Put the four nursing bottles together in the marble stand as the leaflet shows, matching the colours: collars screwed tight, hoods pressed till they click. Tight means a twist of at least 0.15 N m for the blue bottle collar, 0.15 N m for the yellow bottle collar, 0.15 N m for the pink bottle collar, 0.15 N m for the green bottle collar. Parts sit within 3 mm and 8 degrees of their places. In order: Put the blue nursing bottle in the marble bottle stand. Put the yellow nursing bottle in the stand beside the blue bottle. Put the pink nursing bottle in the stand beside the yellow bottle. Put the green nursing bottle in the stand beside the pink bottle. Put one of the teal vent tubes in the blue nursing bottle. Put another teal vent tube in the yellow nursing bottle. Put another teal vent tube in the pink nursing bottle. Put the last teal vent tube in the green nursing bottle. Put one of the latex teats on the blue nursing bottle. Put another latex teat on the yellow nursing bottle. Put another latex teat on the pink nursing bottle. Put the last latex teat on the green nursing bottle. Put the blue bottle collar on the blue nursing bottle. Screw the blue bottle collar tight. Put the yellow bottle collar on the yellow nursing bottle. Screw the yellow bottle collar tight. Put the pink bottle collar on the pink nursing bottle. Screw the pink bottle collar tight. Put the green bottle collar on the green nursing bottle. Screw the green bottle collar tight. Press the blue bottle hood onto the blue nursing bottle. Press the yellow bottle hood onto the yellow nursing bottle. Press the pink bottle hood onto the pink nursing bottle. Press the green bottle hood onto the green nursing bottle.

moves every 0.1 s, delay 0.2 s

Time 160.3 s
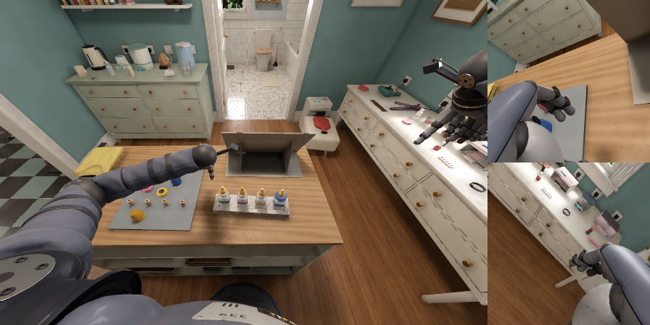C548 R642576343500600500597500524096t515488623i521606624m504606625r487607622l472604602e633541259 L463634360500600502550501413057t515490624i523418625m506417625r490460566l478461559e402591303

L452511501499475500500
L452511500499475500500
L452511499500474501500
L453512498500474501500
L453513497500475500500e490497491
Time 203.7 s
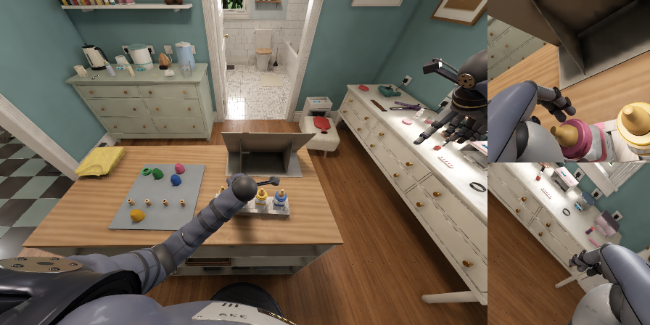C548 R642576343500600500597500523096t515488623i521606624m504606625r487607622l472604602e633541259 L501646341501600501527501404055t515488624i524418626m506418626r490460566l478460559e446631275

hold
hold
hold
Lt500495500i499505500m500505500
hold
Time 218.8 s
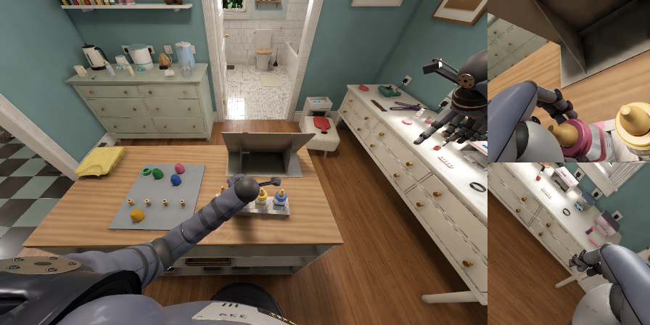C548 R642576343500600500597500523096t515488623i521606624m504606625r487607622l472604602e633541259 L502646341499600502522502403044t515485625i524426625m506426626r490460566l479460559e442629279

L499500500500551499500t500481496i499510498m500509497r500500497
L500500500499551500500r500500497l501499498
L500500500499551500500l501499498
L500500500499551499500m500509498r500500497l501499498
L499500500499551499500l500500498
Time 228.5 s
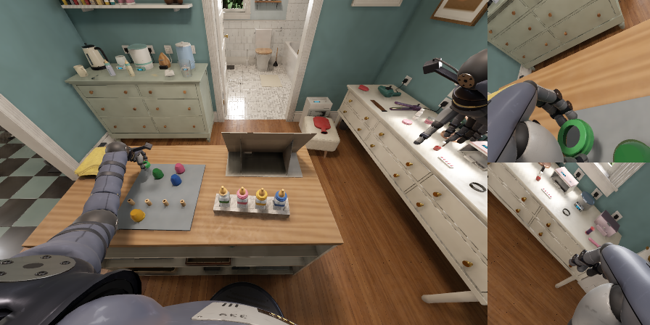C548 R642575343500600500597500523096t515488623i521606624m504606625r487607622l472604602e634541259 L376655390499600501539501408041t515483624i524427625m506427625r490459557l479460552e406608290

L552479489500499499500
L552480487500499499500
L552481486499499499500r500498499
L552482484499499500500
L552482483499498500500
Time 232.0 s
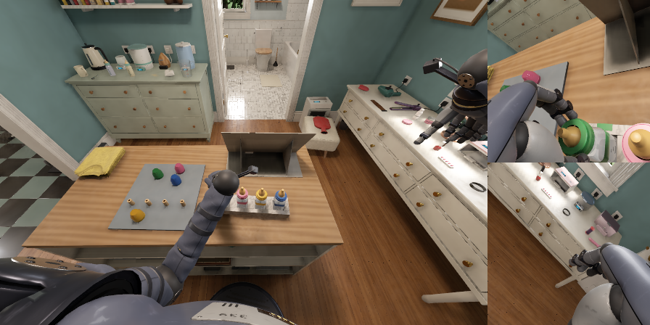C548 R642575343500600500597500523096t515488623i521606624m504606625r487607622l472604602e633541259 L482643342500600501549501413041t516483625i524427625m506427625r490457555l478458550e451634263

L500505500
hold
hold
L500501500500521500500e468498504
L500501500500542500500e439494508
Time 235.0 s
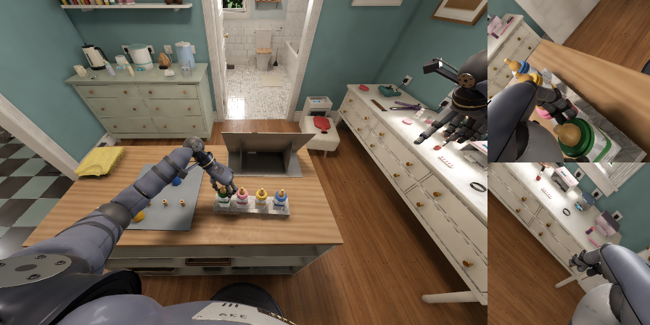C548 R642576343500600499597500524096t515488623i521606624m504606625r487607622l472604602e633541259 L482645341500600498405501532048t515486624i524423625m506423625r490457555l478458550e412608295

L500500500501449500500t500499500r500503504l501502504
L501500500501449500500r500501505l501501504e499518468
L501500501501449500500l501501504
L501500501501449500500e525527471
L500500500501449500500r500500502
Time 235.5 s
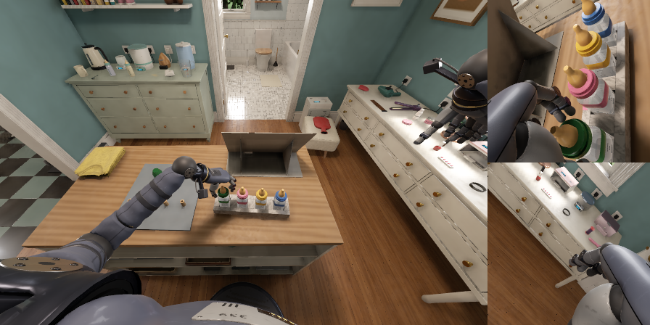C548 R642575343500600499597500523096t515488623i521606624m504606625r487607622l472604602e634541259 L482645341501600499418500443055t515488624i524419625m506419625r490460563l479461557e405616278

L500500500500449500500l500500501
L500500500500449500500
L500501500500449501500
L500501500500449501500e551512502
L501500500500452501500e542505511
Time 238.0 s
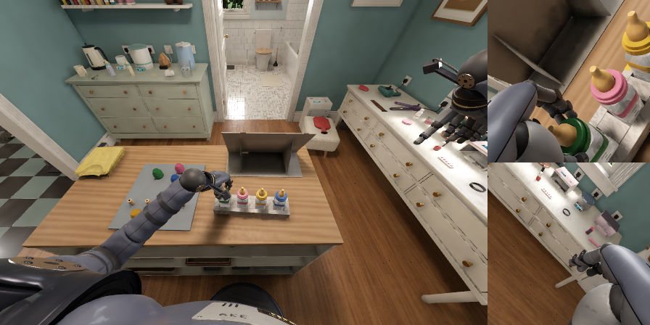C548 R642576343500600500597500524096t515488623i521606624m504606625r487607622l472604602e634541259 L482646342500600500443500418041t516482624i524426625m506426625r490460560l480461554e411622272

L499500500500550499500
L499500501499550499500
L500500501499550499500r499499499l500499499
L500500501500550499500
L500500500500547500500
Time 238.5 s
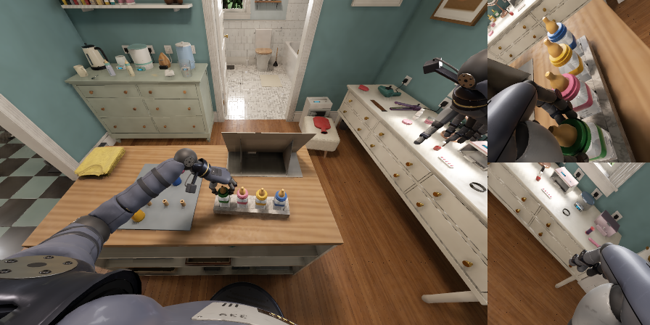C548 R642575343500600500597500523096t515488623i521606624m504606625r487607622l472604602e634541259 L482646342500600499400500496041t516482624i524426625m506426625r491459557l479460552e403609286

L500500500499530500500r500499499l500499499
L500500500499512500500
hold
hold
hold
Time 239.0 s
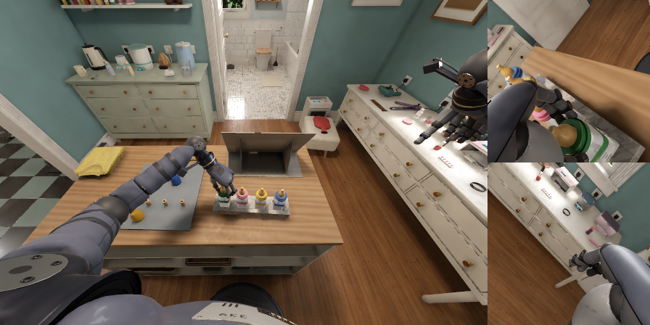C548 R642575343500600500597500524096t515488623i521606624m504606625r487607622l472604602e633541259 L482646341500600499412501548041t516482624i524426625m506426625r490458556l478458551e411605298

Lt500490499i499505499m500505499
L501500501500501500500t500499500i500501500m500501500
Lt500501500i500499500m500499500
L500500500500498500500t500502500i500497500m500497500
L500500500500480500500t500503500i500496500m500496500
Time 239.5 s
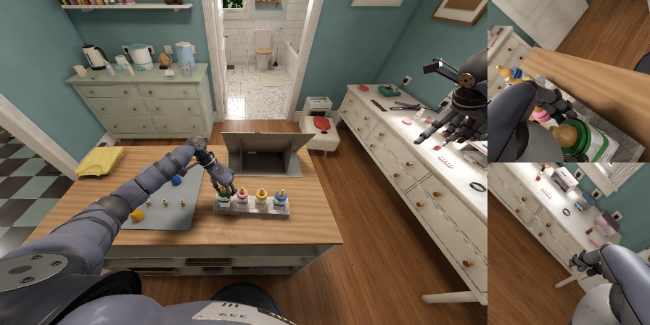C548 R642575343500600500597500524096t515488623i521606624m504606625r487607622l472604602e633541259 L482646342500600499413501549043t516483625i524426625m506426625r490458556l478458551e412605299

L500501500500461500500t500505500i500493500m500493500r500501502l500501501e479509472
L499500499500452500500m500495500r500501504l500502504
L499499499501450500500t499502500l501503504
L500499499501450500500i500499500r500501507l501501505e486511468
L501500499501450500500l500500503
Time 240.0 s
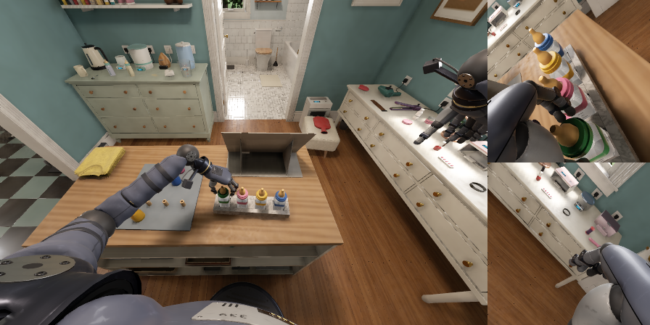C548 R642575343500600499597500524096t515488623i521606624m504606625r487607622l472604602e634541259 L482646342500600498400500495055t516488624i524419625m506419625r490459559l478460553e405608290

L501500500501450500500l500500503
L501499501501450500500r500500502l500501502e521528474
L500499500500450500500l500500502
L500500500500449500500r500500501
L500500500501449501500
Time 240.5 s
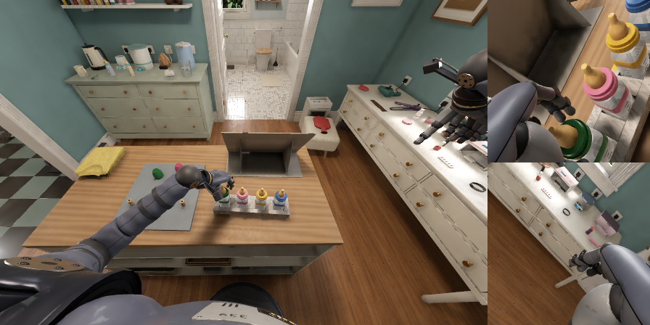C548 R642576343500600499597500523096t515488623i521606624m504606625r487607622l472604602e634541259 L482646342502600499452500412055t515488624i524418625m506418625r490460565l478461558e409621272

L500500500500449501500l501500501
L500500500500450501500
L500500499500453501500
L501500499500470501500
L501500499
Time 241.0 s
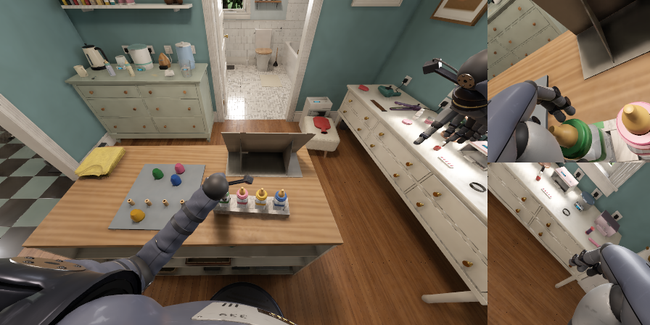C548 R642576343500600500597500523096t515488623i521606624m504606625r487607622l472604602e633541259 L482646342502600502541501409055t515488624i524418625m506418625r490460566l479461560e437632268

hold
L499500500499500501500
hold
hold
Lt500496500i500504500m500504500
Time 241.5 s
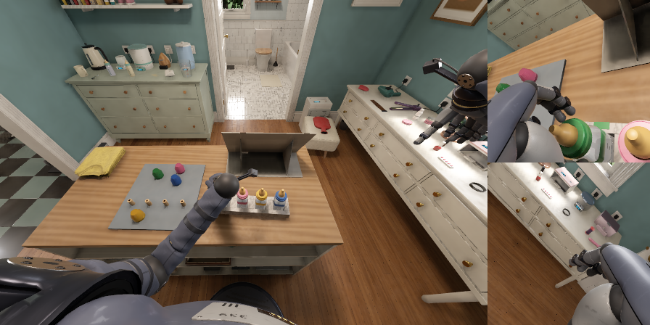C548 R642575343500600500597500524096t515488623i521606624m504606625r487607622l472604602e634541259 L482646342501600501549501413055t515488624i524418625m506418625r490460566l479461560e441632268

Lt500495500i500505500m500505500
Lt500495500i500505500m500505500
Lt500496500i500505500m500505500
Lt500496500i500505500m500505500
Lt500501500i500505500m500505500
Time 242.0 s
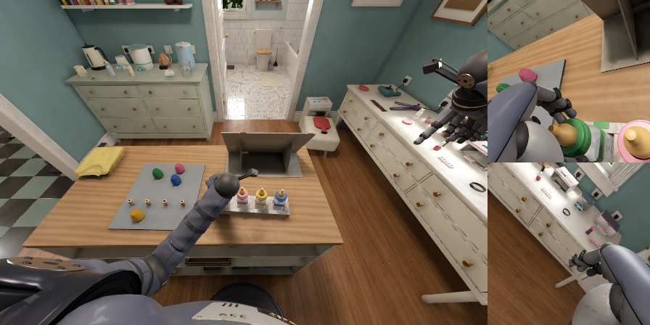C548 R642576343500600500597500524096t515488623i521606624m504606625r487607622l472604602e633541259 L482646342500600501549501413046t515484625i524423625m506423625r490460566l479461560e441632269

L500500500500503500500i500505500m501500500
L500500500500521500500t500493499i499502499m500503499l500500499e474497500
L499501500500539500500t501485498i499504499m500505498r500500497l500500497
L498500500500548500500t501479496i499505498m500508497
L499500499500550499500t501482497i499507499r500500497
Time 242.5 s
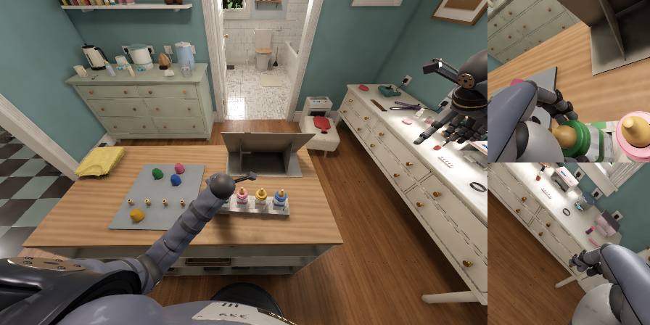C548 R642576343500600499597500524096t515488623i521606624m504606625r487607622l472604602e633541259 L482646342500600501522501402041t515483624i524427625m506426625r490460565l479461559e431631268

L500500499500551499500t500482497i499508499m500510498r500500497l501499498
L500500500500551499500t500483497r500500497l501499498
L500500500500550499500l501499498
L499500500500550499500m500510497r500500497l500500498
L499500500500550499500
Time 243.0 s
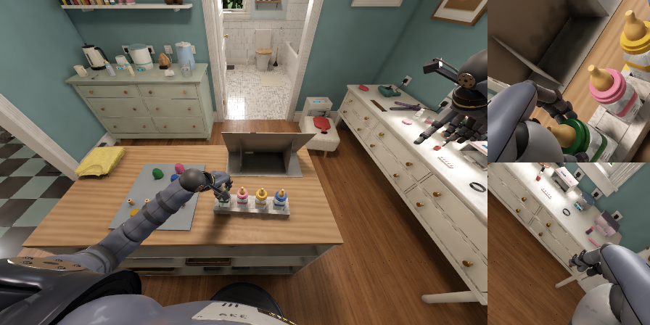C548 R642575343500600500597500524096t515488623i521606624m504606625r487607622l472604602e633541259 L482646342500600500442500418040t516481624i523427625m506426626r490460561l479460555e410621272

L499500501499550499500t499483496r500499497l500500498
L499500501499550499500e507486530
L499500501500550499500
L500501500500551500500r499499499l500499498
L500500500500548500500
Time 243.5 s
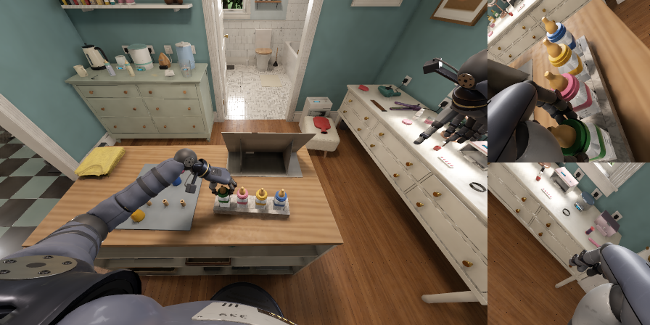C548 R642575343500600500597500524096t515488623i521606624m504606625r487607622l472604602e633541259 L482646341500600499400500496040t516482624i523428625m506426625r491459558l479460553e402607287

L500500501499530500500
L500500501499511500500r500499499
hold
Lt499485498i500506499m500508498r500498499
Lt498488498i500505499m500507498
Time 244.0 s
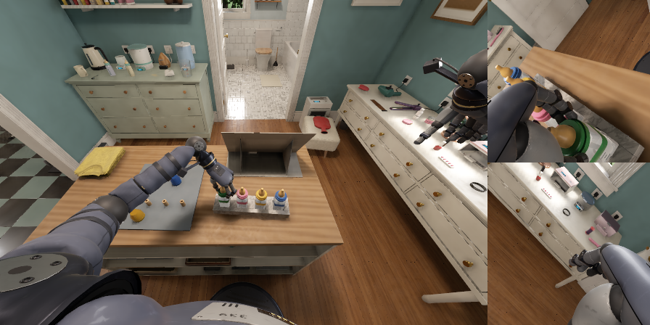C548 R642576343500600500597500523096t515488623i521606624m504606625r487607622l472604602e633541259 L482646341500600499413501549040t515482624i523428625m506426625r490458556l478459551e411604299

Lt499493499i500503499m500504499r500499500
L501500500500501500500t500499500i499500500m500501500r500501500
L501500500t501501500i499498500m500499500
L501500500500501500500t501502500i500497500m500497500r500501500
L500500500500492500500t500503500i500496500m500496500
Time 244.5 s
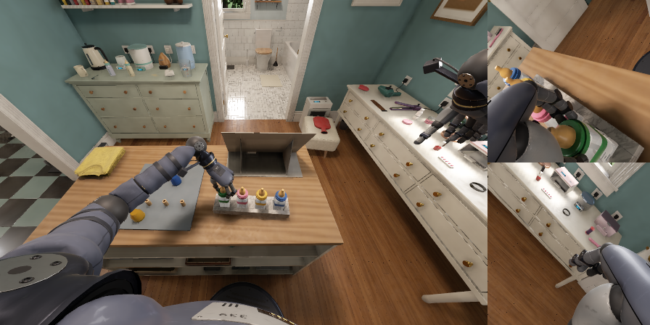C548 R642575343500600500597500524096t515488623i521606624m504606625r487607622l472604602e633541259 L482646341500600499413501549042t515483624i524427625m506426625r490457556l478459551e411604299

L500501500500472500500t500506500i500492500m500493500r500501502l500501501
L499501500500456500500t500504500m500495500r500501504l501503503
L499499499501450500500t500502500l500502505
L499499499501450500500r500501507e481508468
L500499499501450499500l500500503
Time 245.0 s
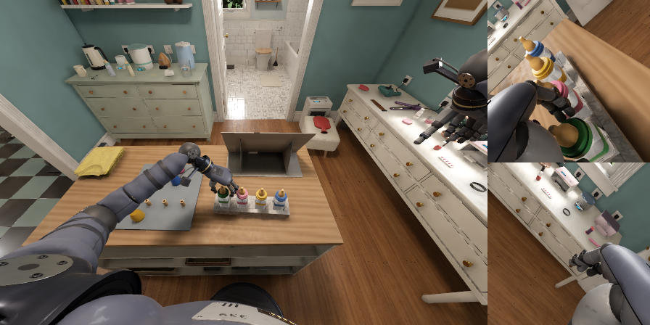C548 R642575343500600499597500524096t515488623i521606624m504606625r487607622l472604602e633541259 L482647341500600498400500506055t515489624i523419625m506419625r490459559l479461553e405606292

L501500500500450499500l500499503
L501500501500450500500r500500502l500499503e513525474
L501500501501449500500l501500502
L500499500501449501500r500500501l501500501
L500499500500449501500l501500501
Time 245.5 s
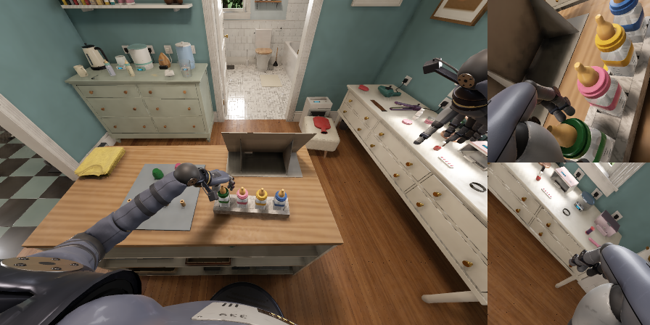C548 R642575343500600499597500524096t515488623i521606624m504606625r487607622l472604602e633541259 L482647342502600499435500424055t515488624i523418625m506418625r490460565l478460558e402614277

L500500500500449501500l500500501
L500500500500449501500
L500500500500449501500
L500500499500459501500
L501500499500479501500
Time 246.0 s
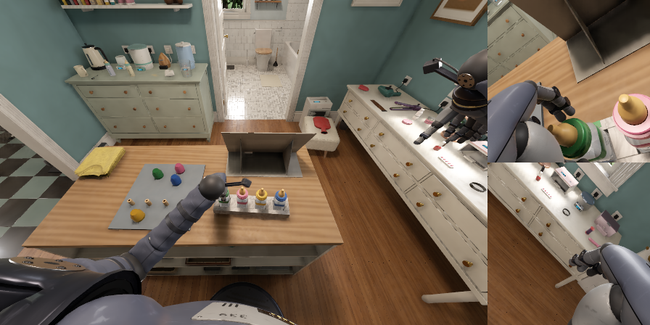C548 R642575343500600500597500523096t515488623i521606624m504606625r487607622l472604602e633541259 L482646342502600501523500403055t515488624i523418625m506418625r490460566l479461559e426629269

hold
hold
L499500499500500501500
hold
L500500500
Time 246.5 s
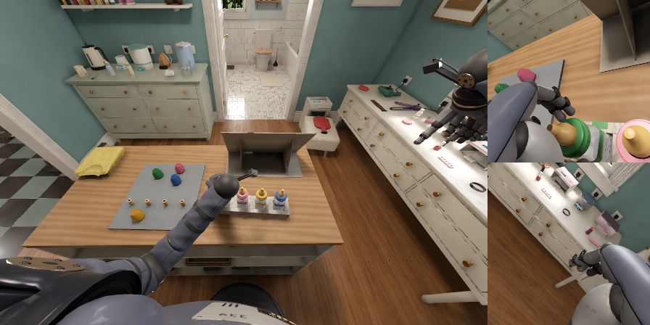C548 R642575343500600500597500524096t515488623i521606624m504606625r487607622l472604602e634541259 L482646342501600501549501413055t515488624i523418625m506418625r490460566l479461560e440632269

Lt500495500i500505500m500505500
hold
Lt500495500m500505500
Lt500496500i500505500m500505500
Lt500496500i500505500m500505500
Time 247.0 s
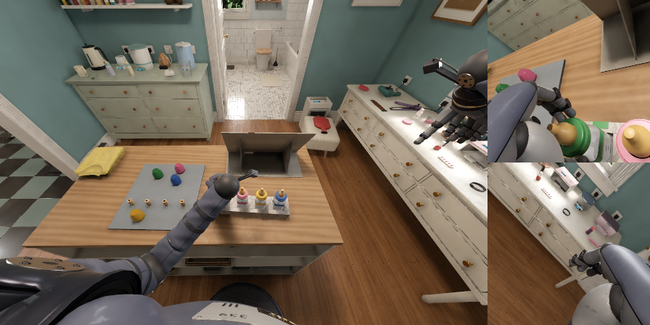C548 R642576343500600500597500524096t515488623i521606624m504606625r487607622l472604602e633541259 L482646342500600502549501413047t515485624i523422625m506422625r490460566l479461560e439632269

Lt499500500m500505500
L500500500500510500500i501500500m500501500
L500500500499531500500t500493499i500502500m500503499r500500499l500500499e463493500
L499501499499547500500t501485498i500505499m500505498r500500497l500500497
L499500499500553499500t501481496i499508498m500508497l501500497
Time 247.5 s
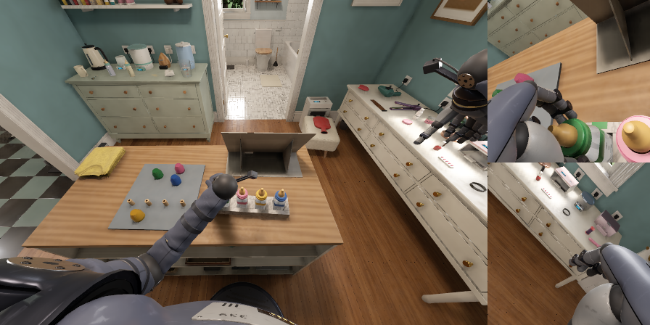C548 R642576343500600500597500524096t515488623i521606624m504606625r487607622l472604602e633541259 L482647342500600501530501405043t515484625i524426625m506426626r490460566l479461559e432631269

L499500499500554499500m500509497r500500497
L500500500500554499500t500482496i499509498m500510497r500500497l501499498
L500499500500553499500t500483497l500500498
L500499500500553499500i499509499r500500497l500500498
L500500500500554499500r500500497l500500498
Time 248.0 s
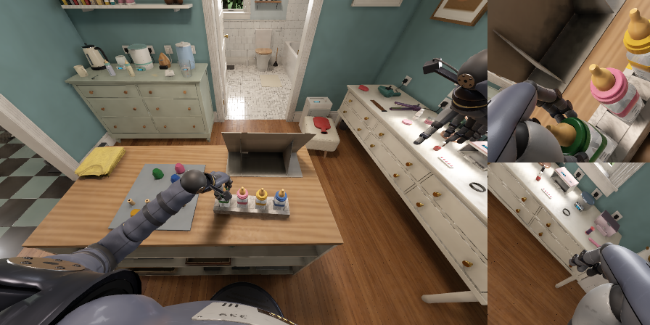C548 R642576343500600500597500524096t515488623i521606624m504606625r487607622l472604602e633541259 L482647341500600500437500422040t516481624i524427625m507426625r490460561l479460555e405616275

L499500501499554499500e494477530
L499500501499553499500r500499498l500499498
L500500500499554499500
L500500500500550499500
L500500500500540499500r499499498l500499498
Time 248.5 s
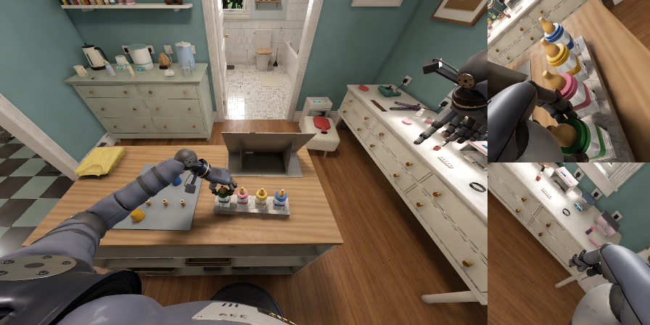C548 R642575343500600500597500523096t515488623i521606624m504606625r487607622l472604602e634541259 L482647341500600499400500499040t516481624i524427625m507426625r491460558l479460553e401606288

L500499500499527500500
L500499499499514500500t495482496
Lm500508498r500498499
hold
Lt492482496
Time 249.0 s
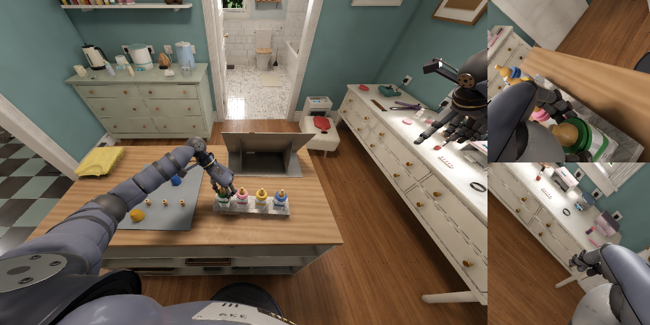C548 R642576343500600499597500523096t515488623i521606624m504606625r487607622l472604602e633541259 L482647341500600499413501549040t521482624i523426625m506427625r490459556l478458551e410603299

Lt495490498i500505499m500504499
L500500500t500499500i500501500m500501500r500501500
L500499501t501501500i500499500m500499500
Lt500503500i500497500m501497500
L500494500t499503500i500496500m501496500
L500483500t498507500i500492500m500492500r500501502l500501501
L499471500500499500500t496507500i500492500m500492500r500501506l500502505
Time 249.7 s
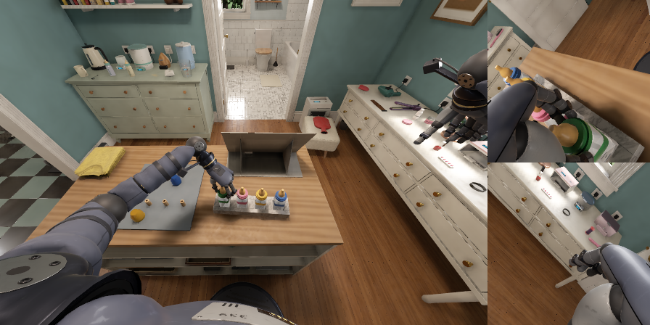C548 R642575343500600500597500524096t515488623i521606624m504606625r487607622l472604602e633541259 L482646342500600499413501549045t521484624i523424626m506425625r490458556l478458551e410603300

L498462501500495500500t496505500r500501505l500501504
L491462504500492501500t496502500l501502504
L480471509500489501500r500500502l501501504
L467485516500485500500r500500502l501501504
L454499522500481500500t499500500l500499503
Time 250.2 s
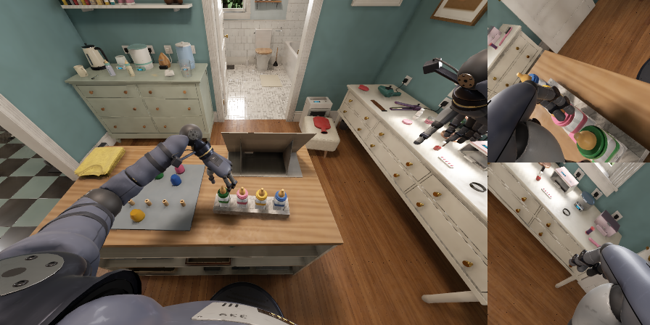C548 R642576343500600500597500524096t515488623i521606624m504606625r487607622l472604602e633541259 L480631342500600499410500544060t517491625i524416626m506416625r490459561l478460555e407599301

L446511526500479500500r500500502l500500502
L445518527500478500500r500500502l500500501
L446523526500478500500
L447525525501478501500r500500502
L448527525501478501500
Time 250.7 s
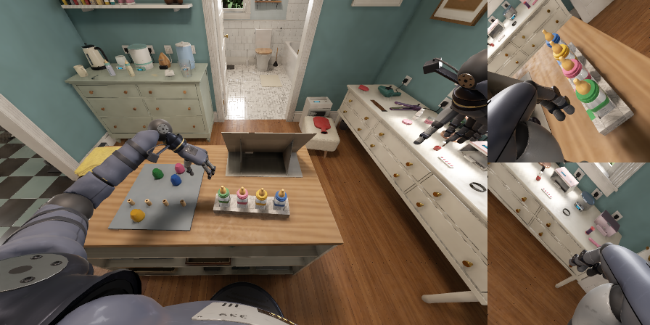C548 R642575343500600500597500524096t515488623i521606624m504606625r487607622l472604602e634541259 L454633355501600499400501506060t515491624i523416626m506416625r490459564l479461559e393593291

L448527526501477501500
L449528525501478501500
L453527523501480501500
L462526518500483500500
L475522512500487500500
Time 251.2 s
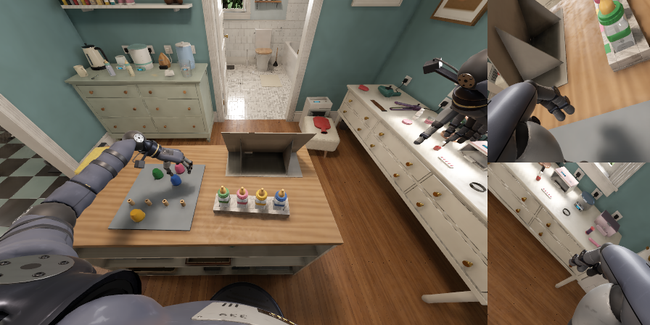C548 R642575343500600500597500524096t515488623i521606624m504606625r487607622l472604602e633541259 L428646368500600499405500469060t515491624i523416626m506416625r490459566l479461559e390594287

L488516507501492501500
L497508503501496501500
hold
hold
hold
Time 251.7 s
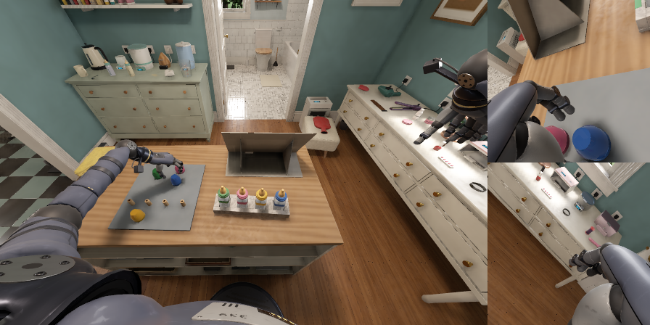C548 R642575343500600500597500524096t515488623i521606624m504606625r487607622l472604602e633541259 L416656374500600500413500450060t515491624i523416626m506416625r490459566l479461559e391596287

L500508499
L500517499
L501522499
L501522500
L500519500
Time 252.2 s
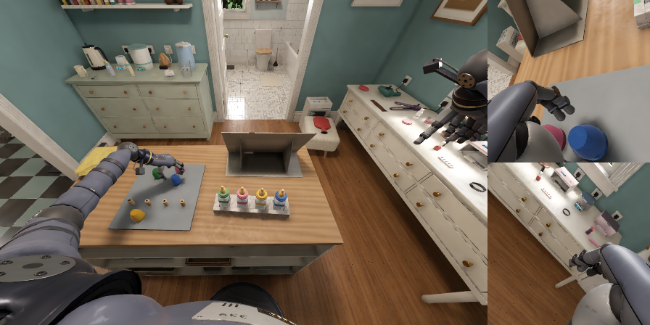C548 R642575343500600500597500524096t515488623i521606624m504606625r487607622l472604602e633541259 L416661373500600500413500450060t515491624i523416626m506416625r490459566l479461559e393598287

L500513500
L500506500
hold
hold
Lt500496500i500504500m500504500
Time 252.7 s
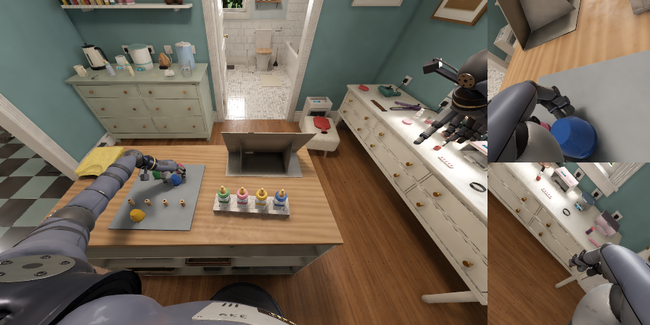C548 R642575343500600500597500524096t515488623i521606624m504606625r487607622l472604602e633541259 L416668373500600500413500450060t515491624i523416626m506416625r490459566l479461559e396601288

Lt500495500m500505500
Li500504500m500505500
Lt500496500i500505500m500505500
Lt500496500i500505500m500505500
Lt500496500i500505500m500505500
Lt500496500i500505500m500505500
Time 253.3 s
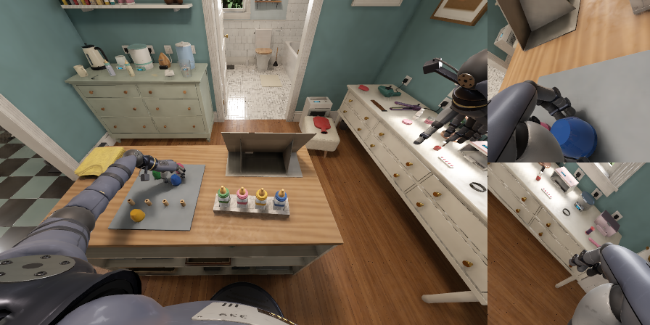C548 R642575343500600500597500524096t515488623i521606624m504606625r487607622l472604602e633541259 L416668373500600500413500450050t515486625i523420626m506422625r490459566l479461559e396601288

Lt499500500i500506500m500502500
Li500506500m501500500
Lt500493499i500502499m500503499
Lt501485498i500504499m500506498r500500497l500499498
Lt502479496i499506498m500509497l501500497
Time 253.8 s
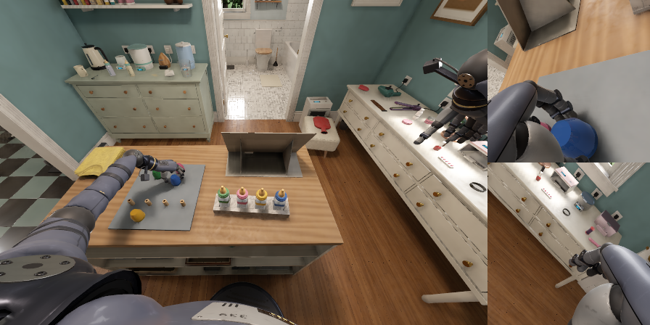C548 R642575343500600500597500524096t515488623i521606624m504606625r487607622l472604602e633541259 L416668373500600500413500450044t515485625i524427626m506426626r490459566l479461559e396601288

Lt502482497i499508499l501499497
L500499500t502482496i499510498m500510497r500500497l501499498
L503490499l501500498
L508481498t501482497r500500497l500500498
L521477495500499500500e487492491
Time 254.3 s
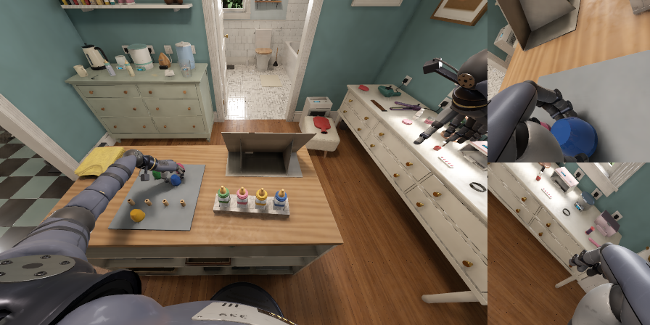C548 R642575343500600500597500524096t515488623i521606624m504606625r487607622l472604602e633541259 L416668373500600500413500450041t515482624i524427625m506427625r490459562l479460556e396600288

L535476491500497500500r500500497l500500498
L549476487500497500500
L556475485500497500500r499499497l500499498
L559475485500497500500
L559476484500497499500
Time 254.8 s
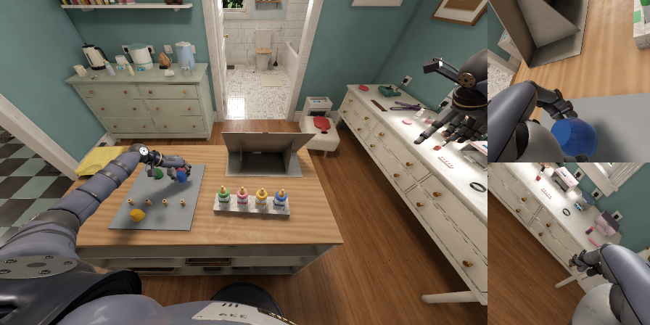C548 R642575343500600500597500524096t515488623i521606624m504606625r487607622l472604602e634541259 L434655369499600500415499447040t515483624i524427625m506427625r491460558l479460553e390597284

L560476484500496499500r500499499l500499499
L559475484500496500500
L559475484500497499500
L559476483499497499500
L559477483499497500500
